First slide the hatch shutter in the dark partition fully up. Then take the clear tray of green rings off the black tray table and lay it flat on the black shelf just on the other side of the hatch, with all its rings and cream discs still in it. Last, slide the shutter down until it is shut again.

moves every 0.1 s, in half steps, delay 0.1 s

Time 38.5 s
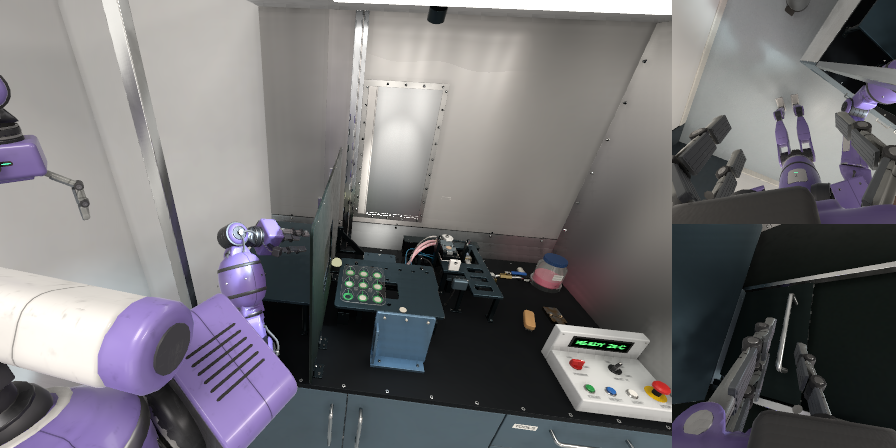C529 R476636473571537560549413495035e456674383 L363576376500600500578500563128e325548308

hold
hold
R517508515500500502503
R533516530500500500503
R538518533500500500503
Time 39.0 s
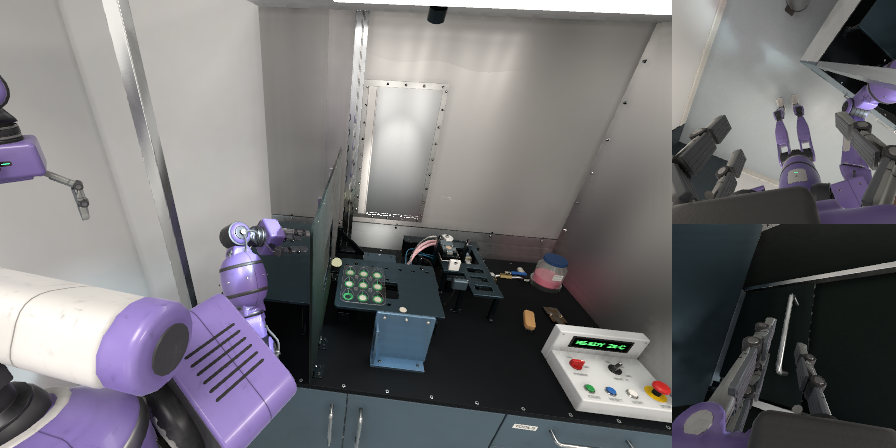C529 R478637475571537560550414495035e456674383 L362576376500600500578500563128e325548308

R535516530500500500503
R530514524500500500495
R522512518
R512506510
R503500504502498500505
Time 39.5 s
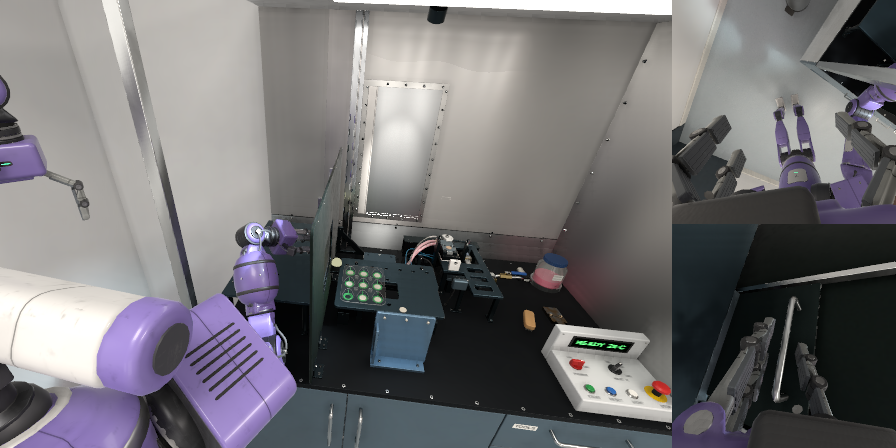C529 R486641482571537559550413495034e461673384 L362576376500600500578500563128e325548308

hold
R500500498500500500475
hold
R500500500
hold
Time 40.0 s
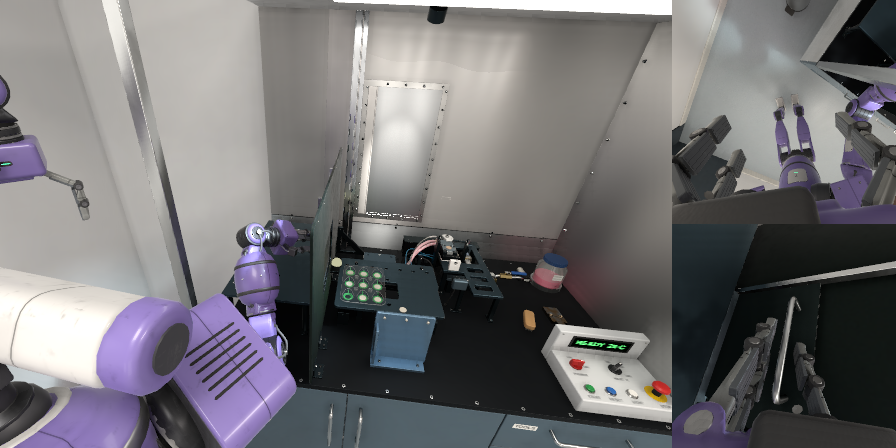C529 R486641482571537560550413495028e461673384 L362576376500600500578500563128e325548308

hold
hold
hold
R500500500498500500497
hold
hold
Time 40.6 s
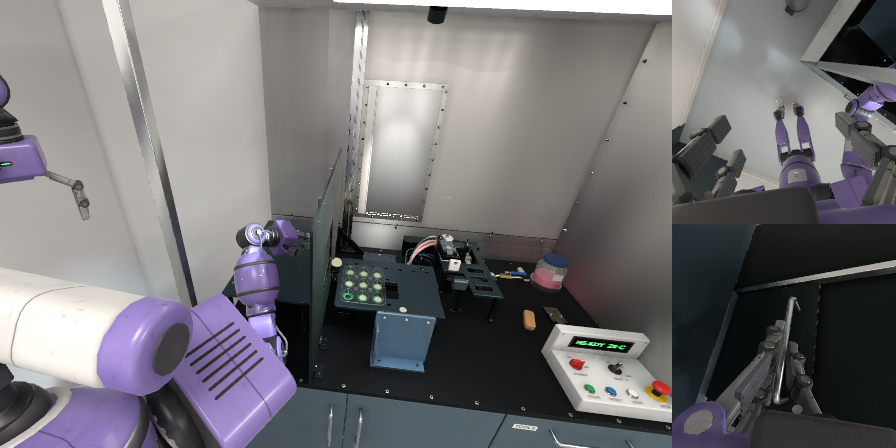C529 R486641482571536560550413493009e461673384 L362576376500600500578500563128e325548308

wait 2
R500488500
R500474500
R500448500
R500422500500498498504
R500406500
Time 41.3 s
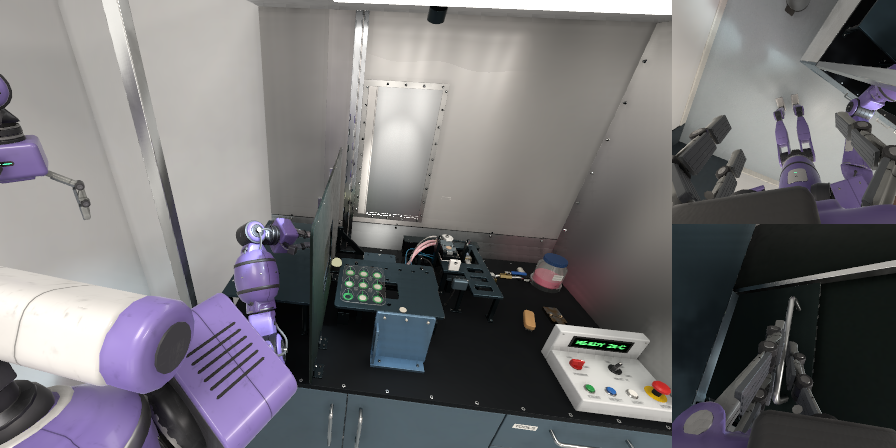C529 R486638482571537559550414494009e461672386 L363576377500600500578500563128e325548308

R498392498
R498386498
R498390498
R498398498
R498406498
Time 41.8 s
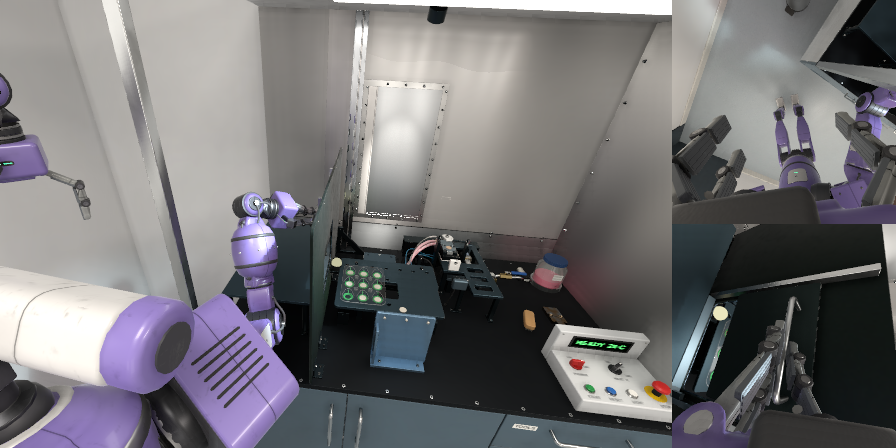C529 R486612482571538559550414495009e457655399 L363576376500600500578500563128e325548308

R498420498
R498432498
R498446498
R498456498e484476511
R498466498e477484507
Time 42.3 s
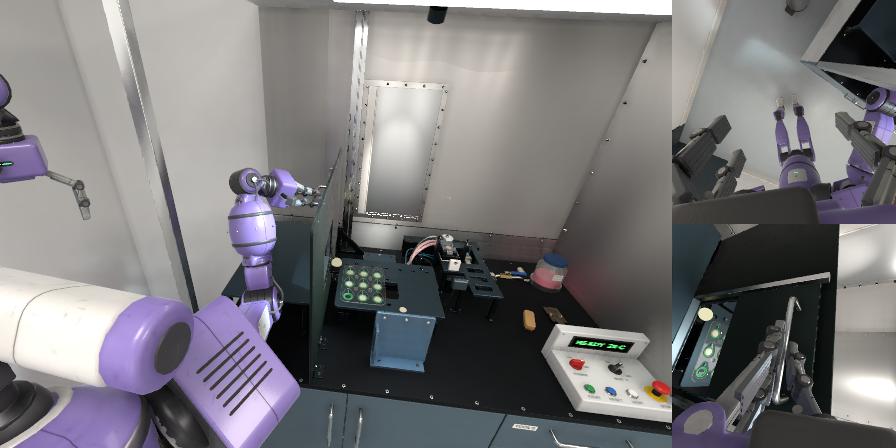C529 R486598482571538559550414494009e456647404 L363576376500600500578500563128e325548308

R498470498e478486504
hold
hold
hold
R500490500502498498522
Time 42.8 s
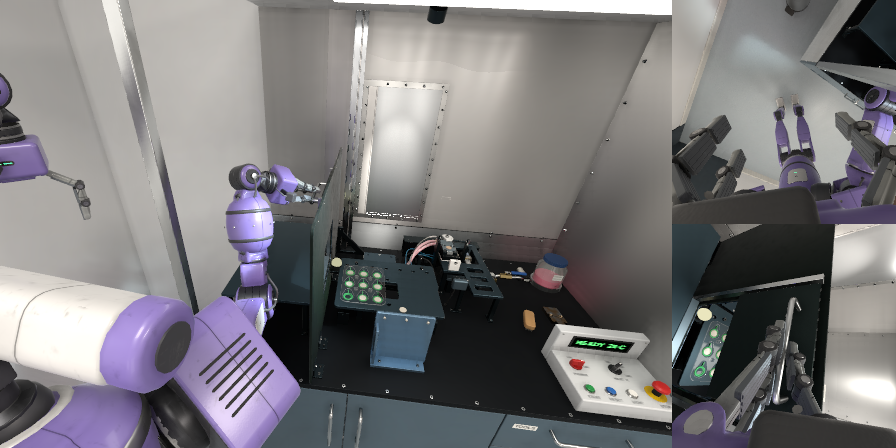C529 R486596482571538559551414495010e452645404 L363576377500600500578500563128e325548308

R495498497
R472496485500496498500e478506494
R443494471498490498500e444512487
R424512477502478500500e446532475
R421536494506468501500e470554463
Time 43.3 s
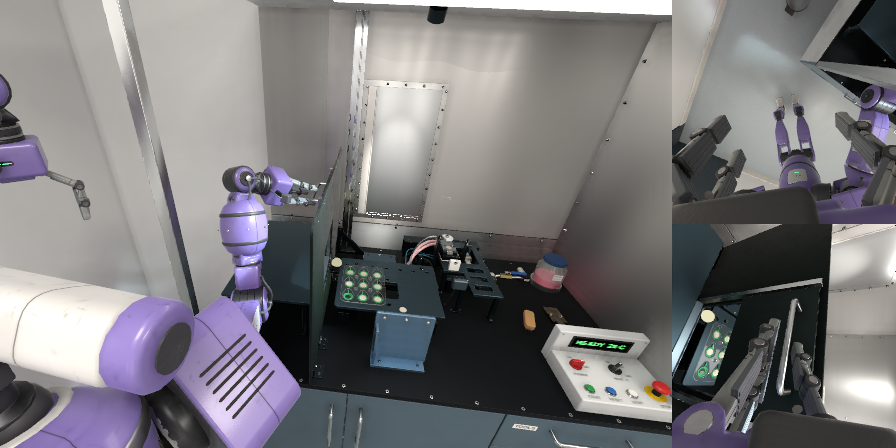C529 R480595479569537562550413496031e447647402 L363576376500600500578500563128e325548308

R436556505509464502500e491566455
R451566510509464504500
R461568510509464506500
R466568505512464510500
R473568497515466513500e534572436
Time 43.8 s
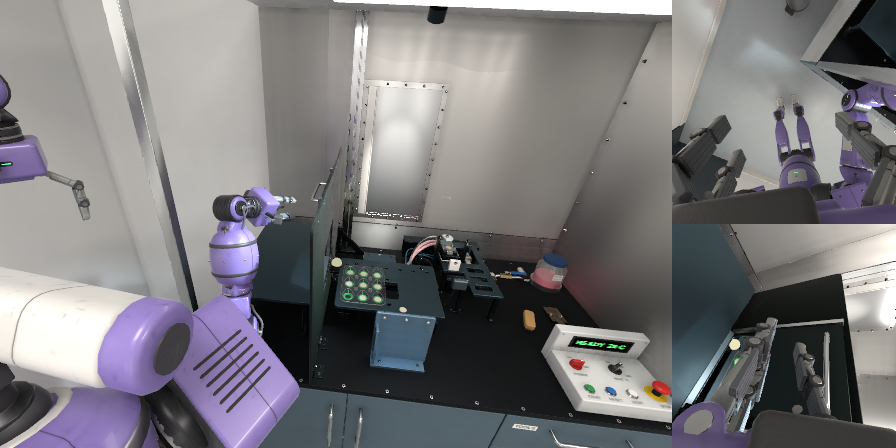C529 R462611480541532586553415506032e445669387 L362576376500600500578500563128e325548308

R480568490515468515500e547572431
R481566479515468515500e549570420
R481564469515468513500
R479564457515468513500
R475566448515466511500
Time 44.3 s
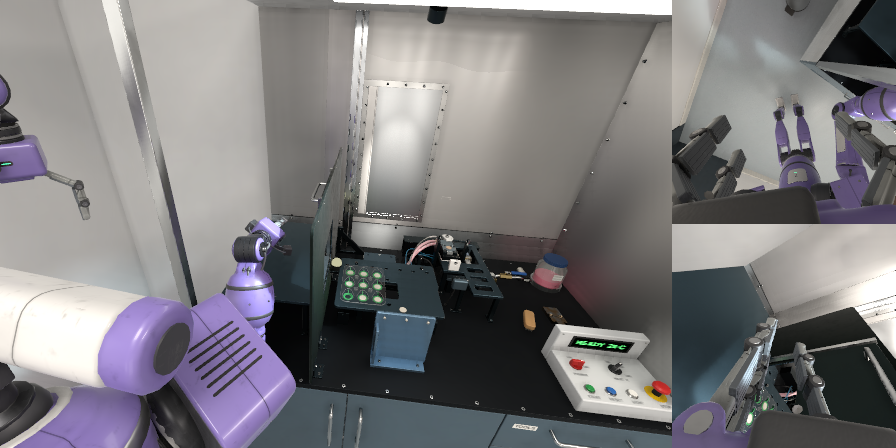C529 R457628475512523597560421511032e455684369 L363576376500600500578500563128e325548308

R469568439512464510500
R467572431508464509500
R465574428503466505500
R460576427501468504500
R459578429496470503500e560504398
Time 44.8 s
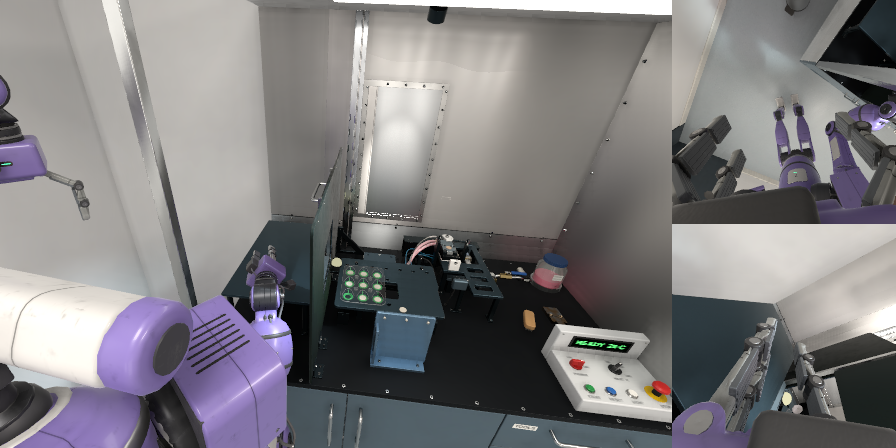C529 R448647458479513597562425524032e472696337 L362576376500600500578500563128e325548308

R463580428494472501503e556496407
R465580428492474502503e560488414
R468582427488476502503
R478582425486478503497
R490582420486482501494
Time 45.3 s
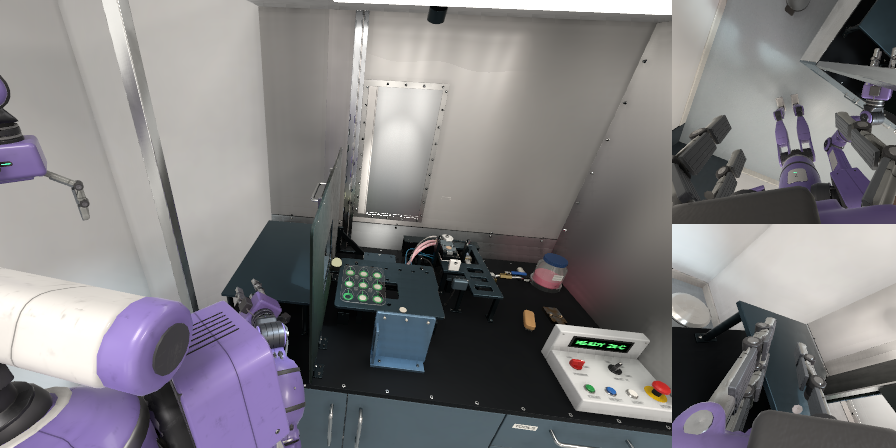C529 R438668438456517588556429542035e487694311 L362576376500600500578500563128e325548308

R503580418484484501500
R513576418482486502500e573452430
R528570417482488502500e576442433
R535562423484490499500e576438441
R525540452489494498500
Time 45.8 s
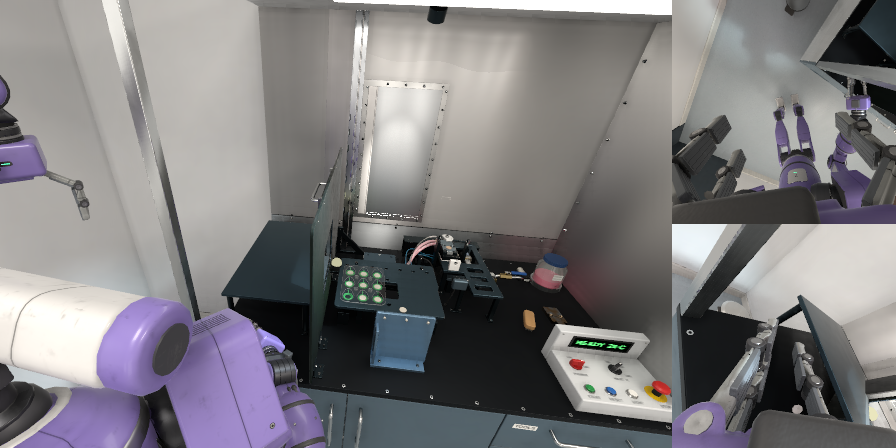C529 R441690413444529577551439560029e509679286 L362576376500600500578500563128e325548308

R509516484496496499503
R500504500498498498500
R498502502
hold
R500500500500500500495
